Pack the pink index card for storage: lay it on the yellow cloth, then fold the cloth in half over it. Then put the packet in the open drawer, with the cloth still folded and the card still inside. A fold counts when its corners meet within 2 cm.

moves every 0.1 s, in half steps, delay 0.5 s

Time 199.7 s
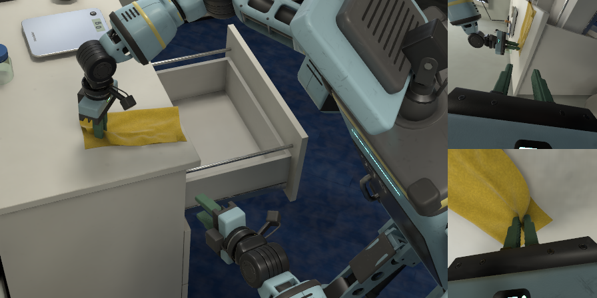C546 R451815561500600500468500405008e516729588 L509796492445521581511598483036e584794386

R501484504496500500500
R499472510490500501500
R500462518486500500500
R500462530482500500500
R501466538480500500500
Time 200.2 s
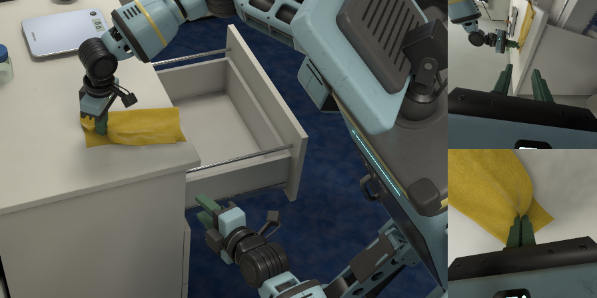C546 R451815563500600500469500405002e517729589 L509796492445521581511598483036e584794386

R502478547478500501500
R502492551480500502500
R502510553484500500500
R500520550488500499500
R501526544494500499500
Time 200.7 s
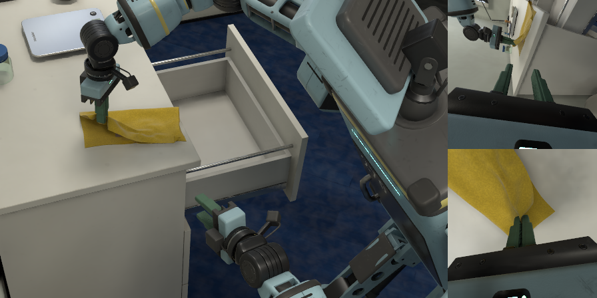C546 R451806568500599488468488406002e522728596 L509796492445521581511598483036e584794386

R502528536498500502500
R501524524
R500518514
R499508506500500500500
hold
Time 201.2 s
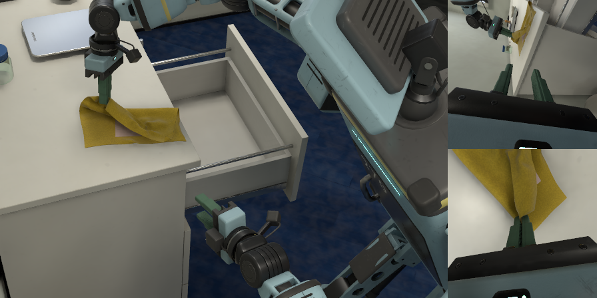C546 R452807581500596473468474409002e525732600 L509796492445521581511598482036e584794386

hold
R500500500
R500502500
R500506500
R500510500500500500528
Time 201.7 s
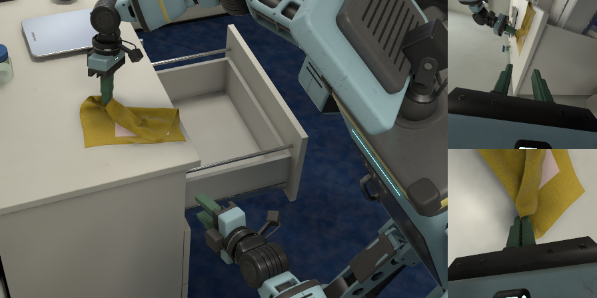C546 R452812586499596472469473409002e525734600 L509796492445521581511598483036e584794386

R500508500
hold
hold
R500498500
R500482500
R500468498502498500504
